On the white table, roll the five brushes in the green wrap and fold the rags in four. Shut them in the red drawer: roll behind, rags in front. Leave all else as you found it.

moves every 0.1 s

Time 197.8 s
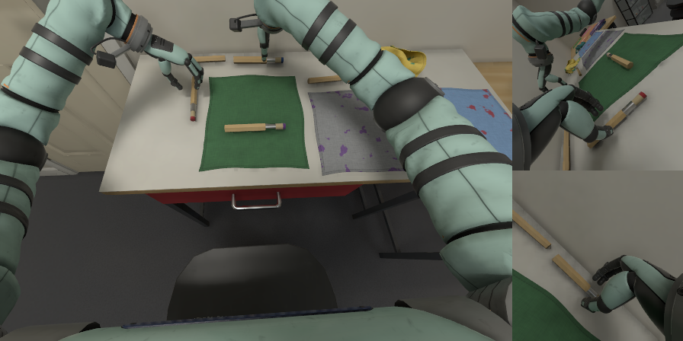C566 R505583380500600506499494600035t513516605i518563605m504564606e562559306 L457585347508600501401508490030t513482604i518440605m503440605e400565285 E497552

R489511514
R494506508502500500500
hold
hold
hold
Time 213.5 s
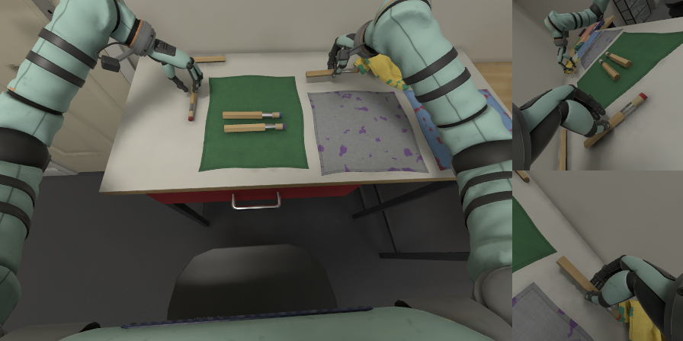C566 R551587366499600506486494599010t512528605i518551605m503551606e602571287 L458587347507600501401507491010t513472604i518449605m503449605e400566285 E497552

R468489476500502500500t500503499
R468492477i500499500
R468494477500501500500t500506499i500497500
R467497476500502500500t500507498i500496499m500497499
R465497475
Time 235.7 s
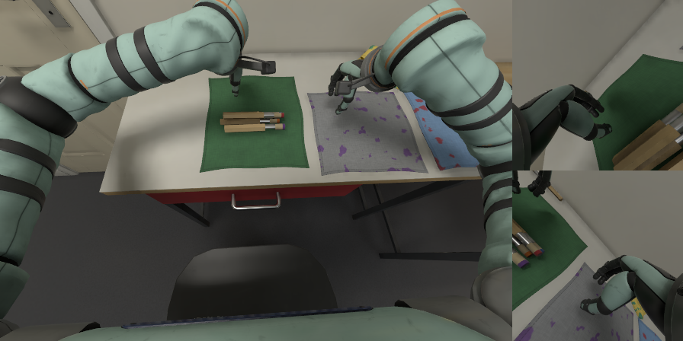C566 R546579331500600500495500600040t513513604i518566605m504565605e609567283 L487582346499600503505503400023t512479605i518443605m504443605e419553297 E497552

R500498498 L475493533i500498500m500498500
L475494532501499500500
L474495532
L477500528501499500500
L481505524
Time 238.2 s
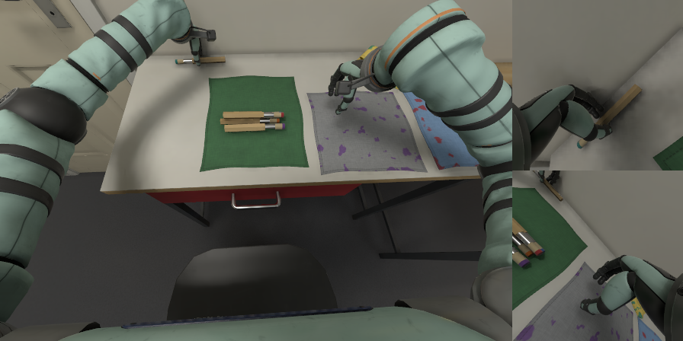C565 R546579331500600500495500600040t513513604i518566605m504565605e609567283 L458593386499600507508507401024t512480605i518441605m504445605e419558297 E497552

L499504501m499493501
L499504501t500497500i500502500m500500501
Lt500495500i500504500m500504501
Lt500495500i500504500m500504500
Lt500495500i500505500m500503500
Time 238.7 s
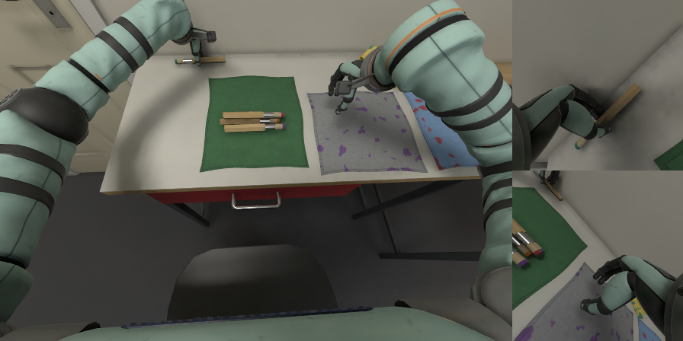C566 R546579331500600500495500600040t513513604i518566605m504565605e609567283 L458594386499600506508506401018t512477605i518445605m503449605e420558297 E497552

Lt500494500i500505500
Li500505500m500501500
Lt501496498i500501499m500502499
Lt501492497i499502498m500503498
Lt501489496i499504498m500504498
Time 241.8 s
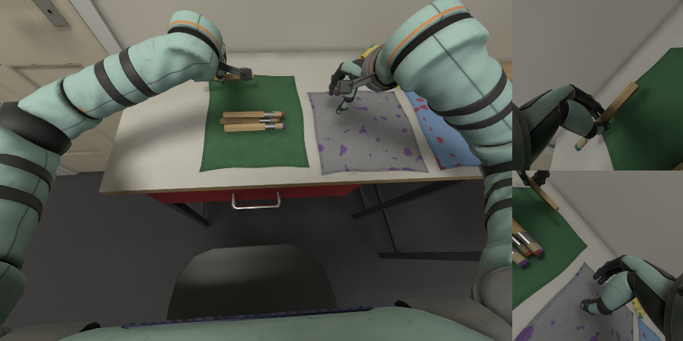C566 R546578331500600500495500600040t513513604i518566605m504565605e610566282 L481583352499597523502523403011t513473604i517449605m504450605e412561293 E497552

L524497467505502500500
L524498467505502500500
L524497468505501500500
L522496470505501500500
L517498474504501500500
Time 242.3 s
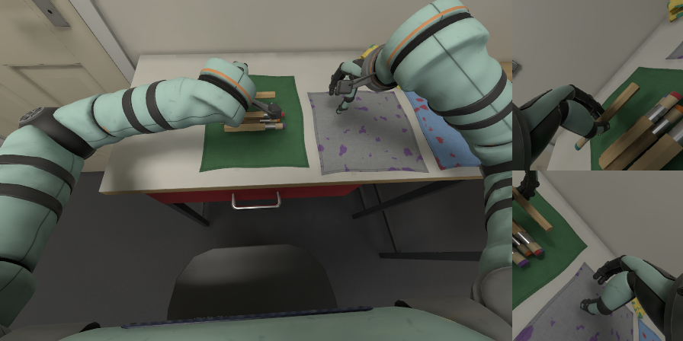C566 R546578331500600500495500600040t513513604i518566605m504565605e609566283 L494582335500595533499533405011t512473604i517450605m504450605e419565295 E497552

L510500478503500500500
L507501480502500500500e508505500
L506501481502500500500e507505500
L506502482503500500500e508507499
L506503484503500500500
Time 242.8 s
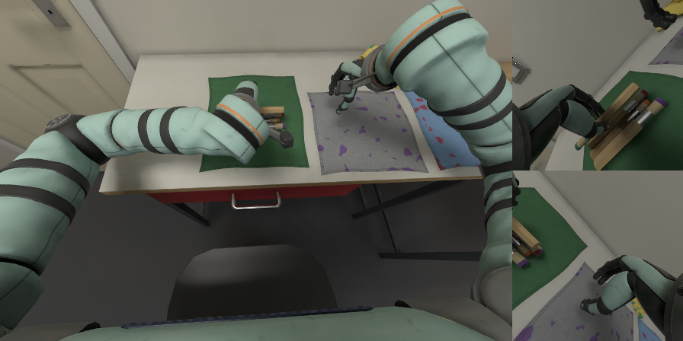C566 R546578331500600500495500600040t513513604i518566605m504565605e609566283 L498583326500593538499538407011t512473604i517450605m504450605e424569294 E497552

L504503490
L501504496
L500504499
L499504499
L499504498
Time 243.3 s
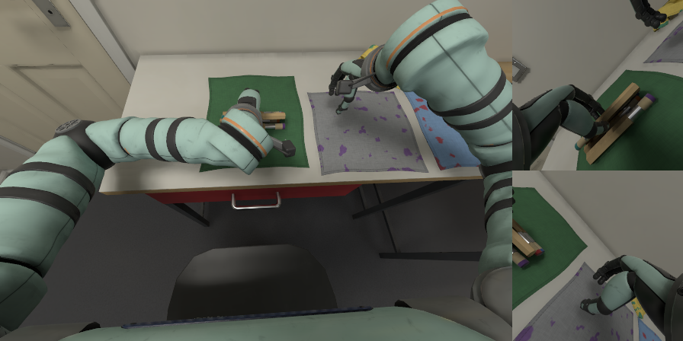C566 R546578331500600500495500600040t513513604i518566605m504565605e609566283 L499586324500592538499538408011t512473604i517450605m504450605e425572294 E497552

L499503498
L499501499
hold
hold
L500499499
Lt500494499i500503499
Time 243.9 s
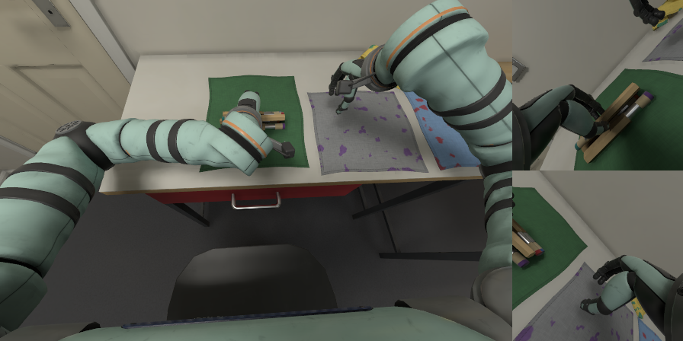C566 R546578331500600500495500600040t513513604i518566605m504565605e609566283 L499588325500592538499538408011t512473604i517450605m504450605e425572293 E497552

L499499499t500498500i500501500m500501500
L499499499t500501500i500499500m500499500
Li500498500m500498500
Lt500502500i500498500m500498500
Lt500502500i500497500m500497500
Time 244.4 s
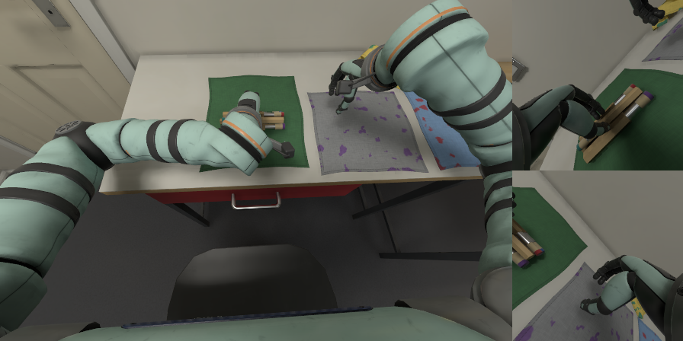C566 R546578331500600500495500600040t513513604i518566605m504565605e609566283 L499588325500592538499538408015t512475604i518448605m504448605e425572293 E497552

Lm500496500
Li500497500
Lt501501500
Lt501501500m500499500
hold
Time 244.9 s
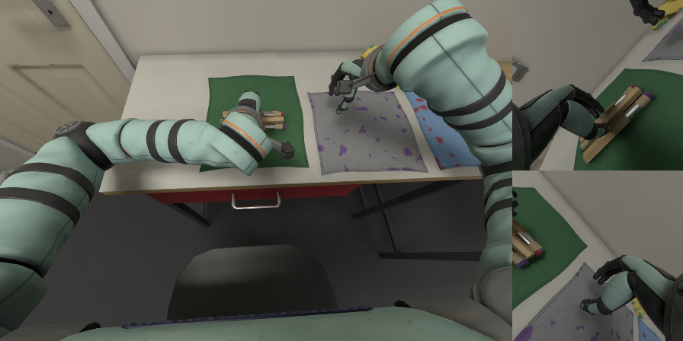C566 R546578331500600500495500600040t513513604i518566605m504565605e609566283 L499588325500592538499538408020t512477604i518444605m504444605e425572293 E497552

hold
hold
hold
hold
L499493498
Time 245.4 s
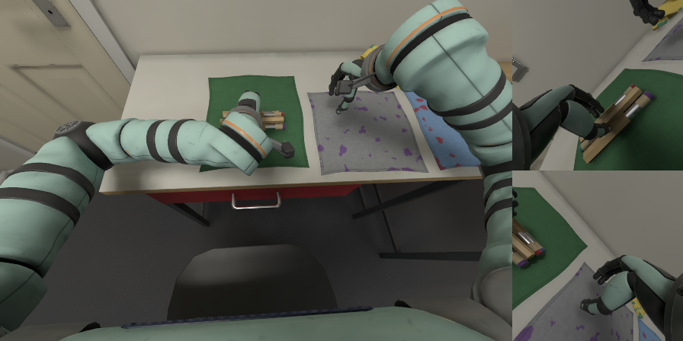C566 R546578331500600500495500600040t513513604i518566605m504565605e609566283 L499588325500592538499538408020t513477604i518444605m504444605e425572293 E497552

L499488497
L500486496
L497487497499500500500t500502500i500498500m500498500
L483488498494499500500e487492500
L467489500488498500500t500503500i500497500m500497500
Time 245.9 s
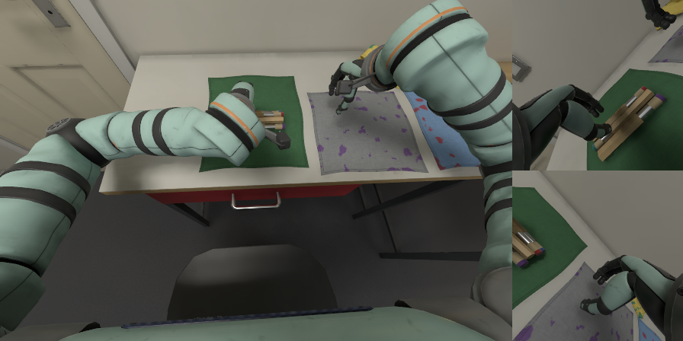C566 R546578331500600500495500600040t513513604i518566605m504565605e609567283 L493582324500595532500532405023t512478604i518443605m504443605e423571294 E497552

L460490502484497500500t500503500i500497500m500497500
L459492503484497500500t500503500
L459492502484498500500t500503500i500497500m500497500
L462491501485498500500
L477493500491498500500
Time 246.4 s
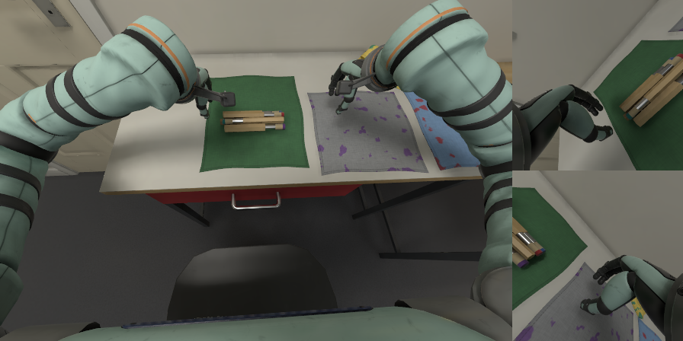C566 R546578331500600500495500600040t513513604i518566605m504565605e610567283 L473578325500600504504504400031t512482604i518439605m504439605e405563289 E497552

L492496499497499500500
hold
L501499499
B499500500
B490499500
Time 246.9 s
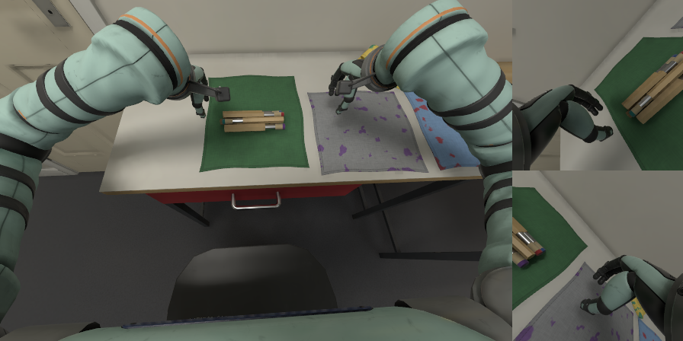C566 R546579331500600499495501600040t513513604i518566605m504565605e610566282 L472578324500600503505503400032t512482604i518438605m504438605e404561289 E497552

B476497499
B463495498
B458494498
B462494498
B475496498
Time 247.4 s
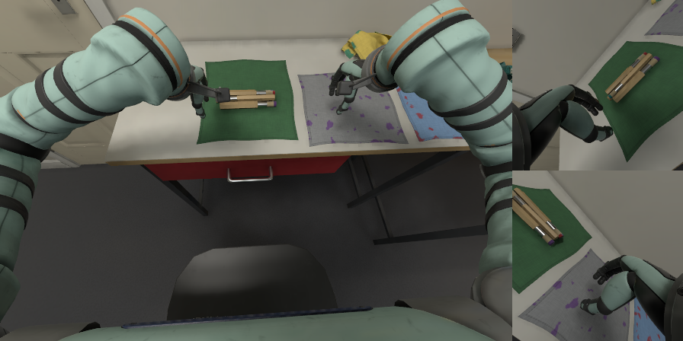C565 R546578331500600501495499600040t513513604i518566605m504565605e609567287 L472577325499600504505504400032t512482604i518438605m504438605e403562293 E497552

hold
hold
hold
hold
hold
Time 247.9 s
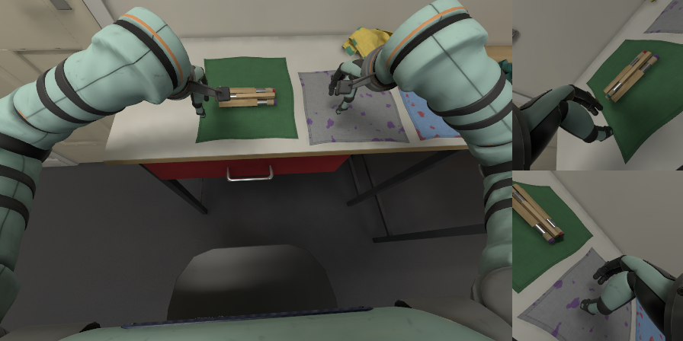C566 R546578330500600500495500600040t513513604i518566605m504565605e610566282 L472578324500600503505503400032t512482604i518438605m504438605e404561288 E497552

hold
hold
hold
hold
hold
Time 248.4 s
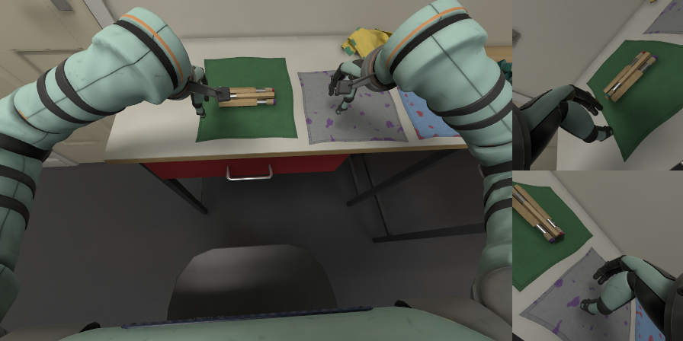C566 R546578331500600500495500600040t513513604i518566605m504565605e610567282 L472578324500600503505503400032t512482604i518438605m504438605e404561289 E497552

R488502495t500501500i500499500m500499500 L499502496
R475508493t500502500i500498500m500498500 L497507494
R469510493501500500500t500505500m500499500 L496510495
R469510492t500502500i500498500m500498500e478510514 L496511496
R471510492501499500500t500503500m500499500 L496510495500499500500
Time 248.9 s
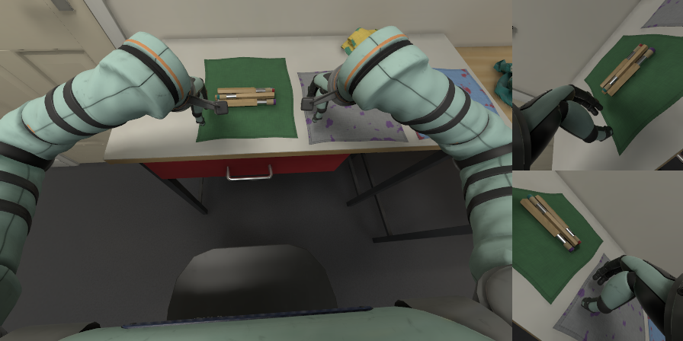C566 R532584328500600501495499600035t513516604i518564605m504564605e602568289 L471583323500600503505503400032t512482604i518438605m504438605e402565287 E497552

R472510492t500506499i500496500m500497500 L496509495
R472510492t500501500i500499500m499500500 L497509495
R473509493t500504500i500497500m500498500 L498509495
R483508495500499501500t500498500i499500500m500499500 L498508496
R494508497t500498500i499500500m500499500 L499508497e501514494
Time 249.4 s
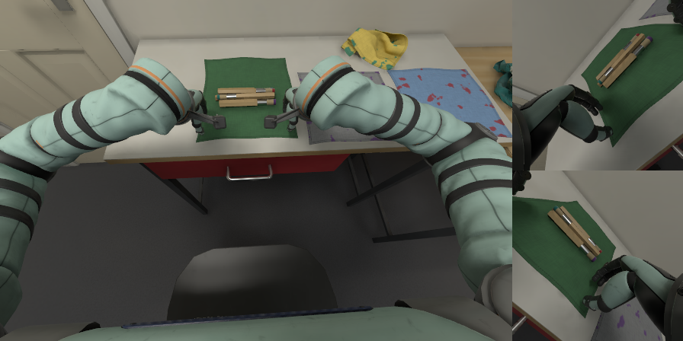C566 R520590325500600501494499600029t513519604i517561605m503561605e592571294 L469589321500600503505503400032t512482604i518438605m504438605e401570284 E497552

R500509498i500501500e498515494 L501509498
R501508499e498514494 L501510498
R500506499 L500507499
R499503498 L500502499
R499501498 L500501498
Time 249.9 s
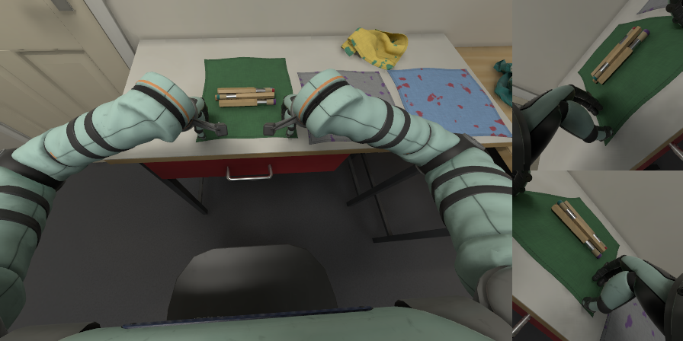C566 R520594325500600501494499600032t513517604i518562605m503561605e591576292 L469593321499600503505503400032t512482604i518438605m504438605e401575282 E497552

R500501499 L500501498
R500501499 L500500499
R500500499 L500500499
hold
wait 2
Rt500500501 Lt501501500
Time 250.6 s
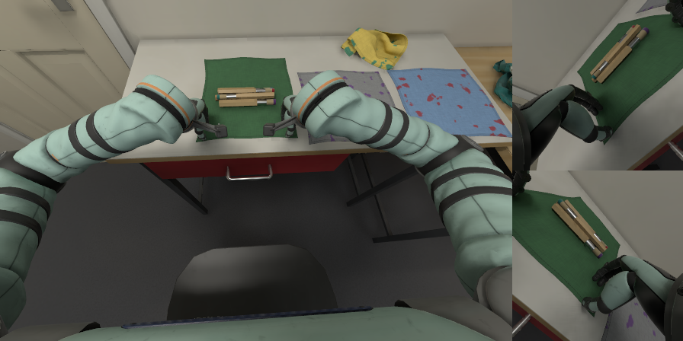C566 R520594325500600501494499600032t513517604i518562605m503561605e591577292 L469594321499600503505503400031t512482604i518438605m504438605e401576281 E497552

R500500499t500502500i500498500m500498500 Lt500499500i500501500m500502500
R500500500t501508499i500495499 L500499500t501496500
R500501501t501518496i500489498m500494499 L500499502t501487498i500507499m500504499
R500501501t503528491i499483495m500491497 Lt502476493i500514497m500507498
R500500501t503529487i499481493m501489496 L500499502t503468486i499521493m500511496
R500499501t502519491i499486495m501491497 L500498502t503475488i499517494m500511496
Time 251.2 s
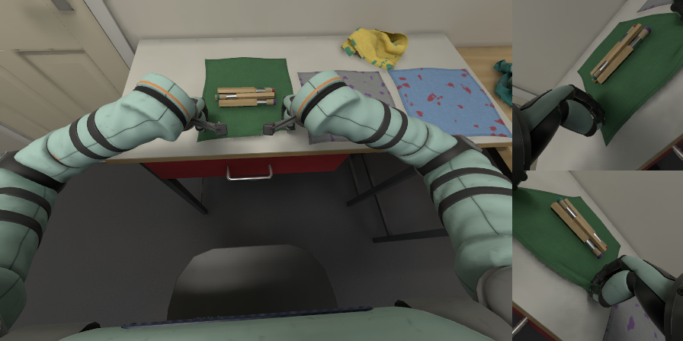C566 R520595326500600501494499600000t514538599i517549602m504551602e591577291 L469594322499600502505502400000t514458597i517452602m504448602e401576281 E497552

R500498501t502512495i500490497m500494499 L500498501t501490496i500508498m500507499
R500497501t502511496 L500498501t499518507i501493503m500496503
R500498501t502512495i500488496m500495499 Lt500513506i501495502
R500499502m500495499 L501498501t500504503i500501500m500499501
R500499502t501513494i500487495m500495499 L500498501t500504503i500501501m500502501
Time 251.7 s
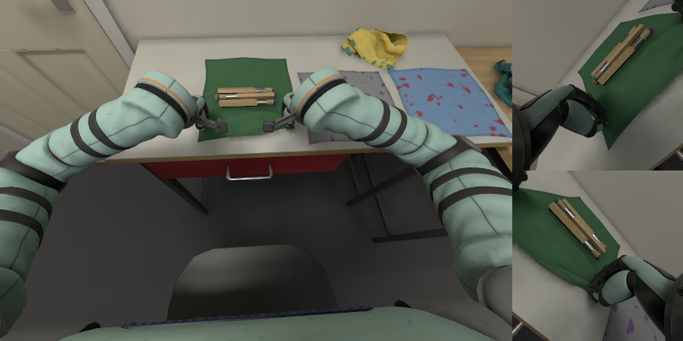C566 R520595328500600501493499600000t514538600i517549604m503548603e591577292 L469594323499600503506503400006t513467602i518449604m504448604e402576281 E497552

R500499501m500495499 L500498501
R500499501t502517492i500484494m501494498 Lt499502502i500501501m500503501
R500499502t502520490i499482493m501494498 L500499501i500499500m499500500
Rt502521488i498481491m500494497 L500499502t501489496i500507498m500503499
R500499501t503523487i498480490m500493497 L500499502t500498500i500502500m500502500
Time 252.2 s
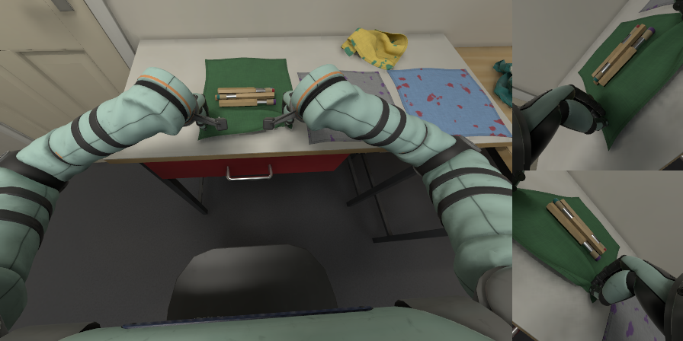C566 R520595329500600501493499600000t513538601i516548604m503544602e590577292 L469594325500600503505503400000t513465603i518452604m503452605e402576282 E497552

R500500502t504523486i501479490 L500499502t500496500i500503500m500504500
L500499501t499500502i500502501m500504501
Rt503524486i498479490m500493497 Lt500498501i500503501m500504501
Lt500496500i500504500m500505500
Ri499478489 Lt500495499i500506499m500506499
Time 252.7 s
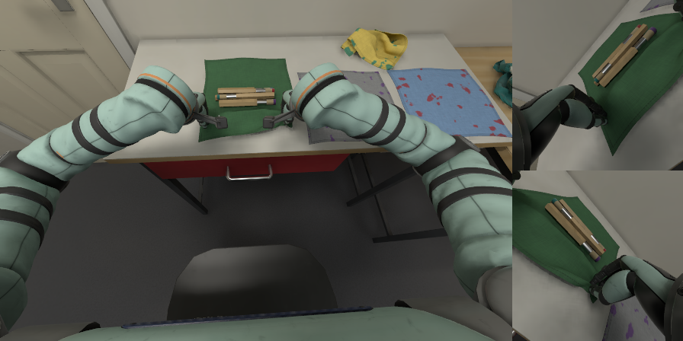C566 R520595330500600501493498600000t514538601i518548605m502543603e590577292 L469594325499600503505503400000t513464605i518455606m503457606e402576282 E497552

Rt504525485m501493497 Lt500495499i500506498m500506499
hold
Li500506498
Ri499477489 Li499505499
Rm502493496
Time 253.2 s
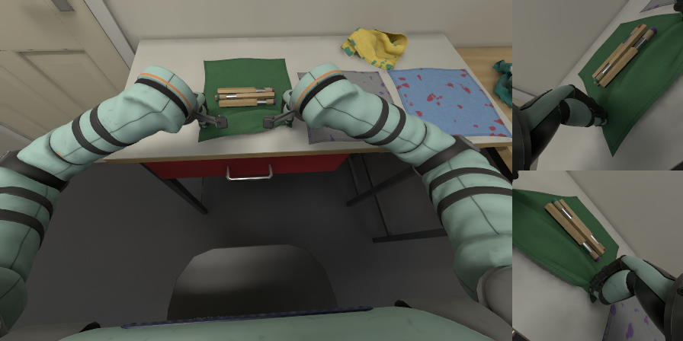C566 R520595330499600501493498600000t514538602i517548605m502542603e590577292 L469594325499600503505503400000t512464605i519457606m503461606e402576282 E497552

Lt501493498i499504499
Rt504526484i499477488 Lt502479492i498512495m501507497
Lt504467484i497520490m502511494
Rm500492496 Lt506461477i497524486m502513492
hold
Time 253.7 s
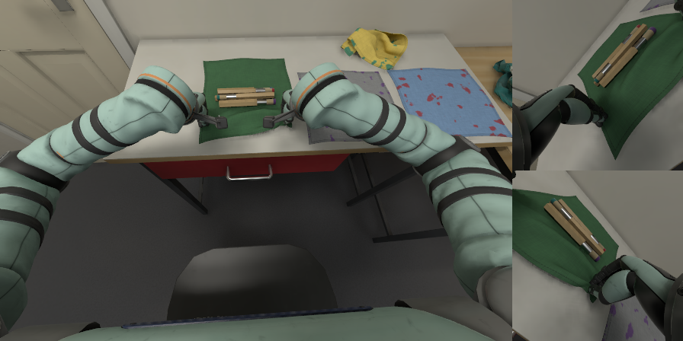C566 R520595330499600502493498600000t514538602i518547605m504543603e590577292 L469594325499600503505503400000t511457604i518459605m503463605e402576282 E497552

Lt507466479
hold
hold
Lt507469480
hold
hold
hold
Lm502511493
hold
hold
hold
Li497522487
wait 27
L500495499
L501491498t506471482i497521488m502510493
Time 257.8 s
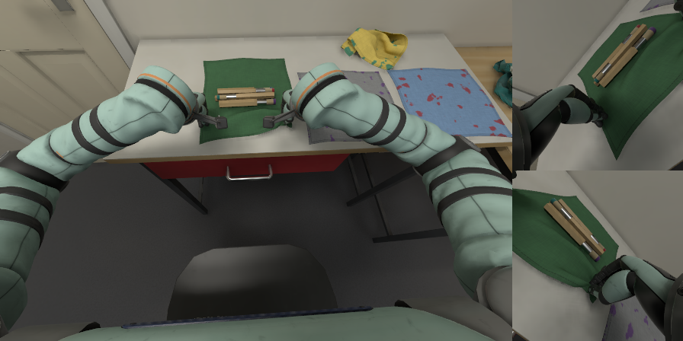C566 R520595329500600502493498600000t514538602i518547605m504543603e590577292 L469594325500600503505503400000t511455603i518459605m503463605e402576282 E497552

L502493496t505481489i498515492m501505496
L503496495501500500500t503494497i499507497m501500498
L503498494t502512502i500494501m500491501
L503498494501500500500t501509502i500498501m500496501
L503497494502500500500t501514502i500496500m500491501
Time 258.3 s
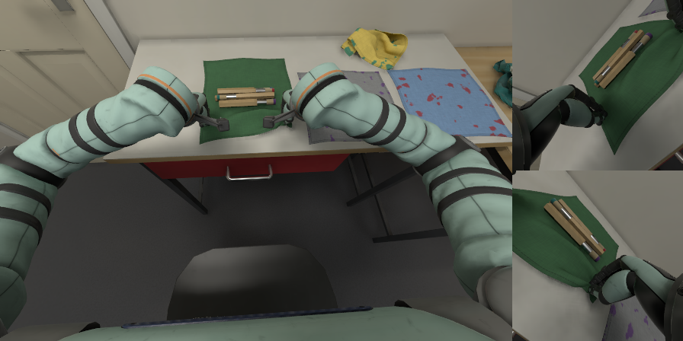C566 R520595329500600502493498600000t514538602i518547605m504543603e590577292 L470592323499600504505504400000t513457602i519454606m503460604e402574283 E497552

L503497494t500518502i499491500m500488501
Lt500521502i499492498m499483502
Lt500518500i499485499m500484500
L500501499t500512500i500489499m500488500
L501502499
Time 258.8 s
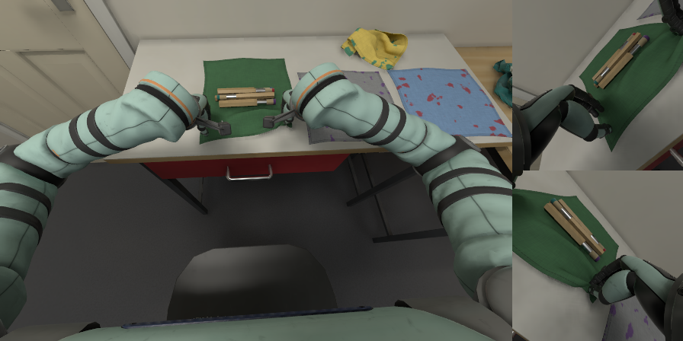C566 R520595329500600502493498600000t514538602i518547605m504543603e590577292 L471592322499600505505505400028t513481604i518440606m503440605e402574283 E497552

L501502499
L500502499t500501500
L499502499
L500502500
L500501500
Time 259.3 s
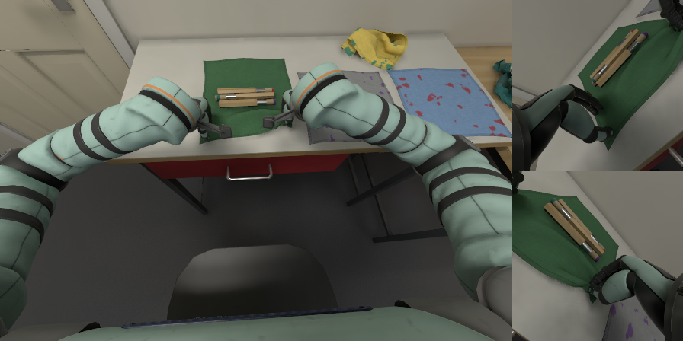C566 R520595329500600502493498600000t514538602i518547605m504543603e590577292 L471594322500600505505505400033t513484604i518438605m503438605e402576282 E497552

hold
hold
L500500500t500498500i500502500m500502500
L500500501t500494499i499504499
Lt500498500i500502500
L500501501t501496500i500502500m500501500
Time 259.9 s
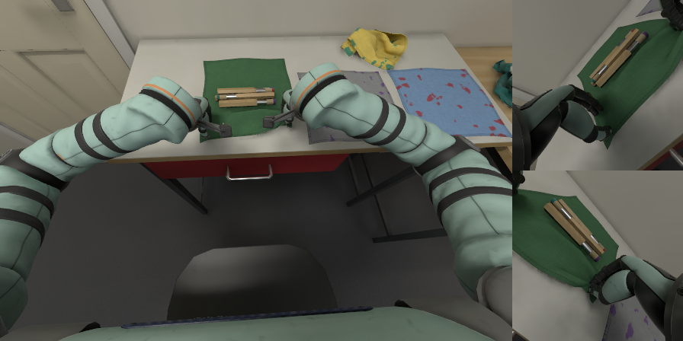C566 R520595330500600502494498600000t514538602i518547605m504543603e590577292 L471594322500600505505505400028t512481604i518441605m503439605e403576282 E497552

L500500501t501486497i500509498m500505499
L499501501t503473491i499518494m500510497
L499501502t504468486i499522492m501513496
L500499501t503476489m501511497
L500498501t502486493i500512495m500508498
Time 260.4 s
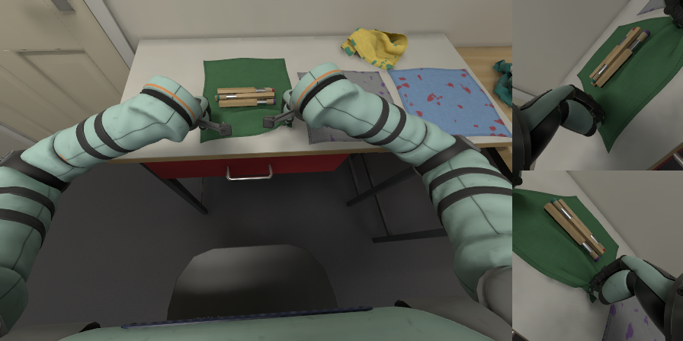C566 R520595329500600502493498600000t514538602i518547605m504543603e590577292 L471595323500600505505505400000t514458597i517454602m504452602e403577282 E497552

Lt502490496i499512495
L500498501t499515507i499493503m499495503
L500498501t500513507i498496503m500498503
L500498501t501511506m500499503
L500499502t500502502i501501501m500502501
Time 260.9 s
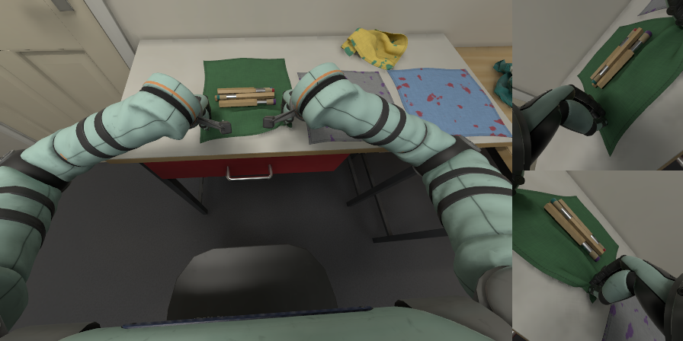C566 R520595330500600502493498600000t514538602i518547605m504543604e590577292 L471594324500600505505505400003t513467603i517451605m503451605e403576282 E497552

L500499502t500498501i500503501m500504501
Li500504500m500505500
L501500500t500496500i500505500m500505500
L501500500t500496501i500506500m500505500
Lt501496500m500505500
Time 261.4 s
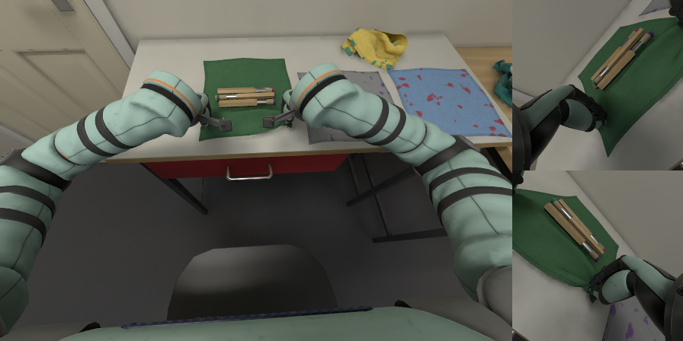C566 R520595330500600502494498600000t514538602i518547605m504543604e590577292 L471594325499600505505505400000t512465605i518456606m503457606e403576282 E497552

Lt501494499i500506498m500505499
Lt502485494i499510496m501505497
Lt504470487i497519491m501510495
Lt507461478i496524486m501513493
Lm501512493
